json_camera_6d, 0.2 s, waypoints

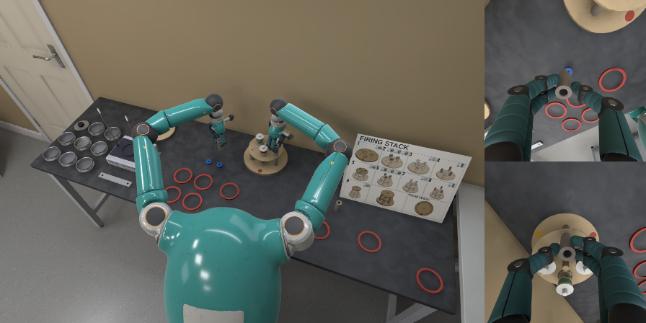R 158 -68 1394, 5 64 77, -70 57 -42, 15, tips 0 -16 145, 12 16 146, -12 16 146. L -104 -90 1411, 4 62 78, 49 67 -56, 15, tips 0 16 145, 12 -15 146, -12 -16 147. Base. Camera 1200, -5 -62 -78
{"right": {"position": [0.158, -0.068, 1.394], "rotation": [0.709, 0.518, -0.479, -0.704, 0.572, -0.422], "gripper": 0.015, "thumb": [0.000, -0.016, 0.145], "index": [0.012, 0.016, 0.146], "middle": [-0.012, 0.016, 0.146]}, "left": {"position": [-0.104, -0.090, 1.411], "rotation": [0.871, -0.405, 0.278, 0.489, 0.668, -0.561], "gripper": 0.015, "thumb": [0.000, 0.016, 0.145], "index": [0.012, -0.015, 0.146], "middle": [-0.012, -0.016, 0.147]}, "base": [0.000, 0.000, 0.000]}

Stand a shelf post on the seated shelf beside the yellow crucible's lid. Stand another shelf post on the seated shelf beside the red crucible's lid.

{"right": {"position": [0.159, -0.064, 1.399], "rotation": [0.708, 0.519, -0.478, -0.704, 0.572, -0.422], "gripper": 0.000, "thumb": [0.000, -0.011, 0.144], "index": [0.012, 0.013, 0.146], "middle": [-0.012, 0.012, 0.145]}, "left": {"position": [-0.103, -0.091, 1.411], "rotation": [0.871, -0.405, 0.277, 0.489, 0.668, -0.561], "gripper": 0.000, "thumb": [0.000, 0.011, 0.143], "index": [0.012, -0.011, 0.145], "middle": [-0.012, -0.013, 0.146]}, "base": [0.000, 0.000, 0.000]}
